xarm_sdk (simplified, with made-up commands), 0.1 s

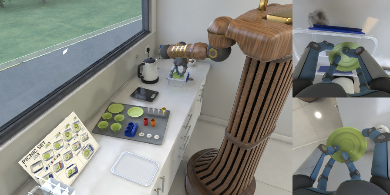R 688 -543 167, 0 1 -100, 84 -54 0, 13, tips 0 -20 181, 94 1 179, 2 13 179, -46 2 181. L 712 -99 95, 0 0 -100, -100 7 0, 14, tips 0 18 179, 43 -1 180, -1 -16 179, -96 0 179. Base. Camera -592 1204 1102, 67 -47 -57, -58 -81 -2
right.set_servo_cartesian([687.7, -542.9, 167.0, -179.7, -0.3, 57.7])
right.set_gripper_position(58)
right.move_thumb(0.0, -20.1, 180.8)
right.move_index(94.2, 0.5, 178.6)
right.move_middle(2.2, 12.7, 178.6)
right.move_ring(-45.6, 1.9, 180.8)
left.set_servo_cartesian([711.8, -99.3, 95.2, 179.8, -0.1, -93.8])
left.set_gripper_position(61)
left.move_thumb(0.0, 18.1, 179.1)
left.move_index(43.5, -1.3, 180.1)
left.move_middle(-1.5, -15.5, 178.8)
left.move_ring(-96.3, 0.2, 178.6)
base.move(0.0, 0.0, 0.0)

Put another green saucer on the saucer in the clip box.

right.set_servo_cartesian([688.0, -543.4, 166.7, -179.7, -0.2, 57.7])
right.set_gripper_position(94)
right.move_thumb(0.0, -22.0, 181.7)
right.move_index(78.7, 0.7, 180.4)
right.move_middle(3.1, 19.1, 181.6)
right.move_ring(-30.0, 2.2, 175.5)
left.set_servo_cartesian([711.7, -98.6, 58.0, 179.8, 0.4, -93.8])
left.set_gripper_position(91)
left.move_thumb(0.0, 20.4, 180.2)
left.move_index(29.5, -1.5, 175.1)
left.move_middle(-2.9, -20.1, 181.0)
left.move_ring(-81.8, -0.2, 180.5)
base.move(-0.2, 0.1, 0.0)
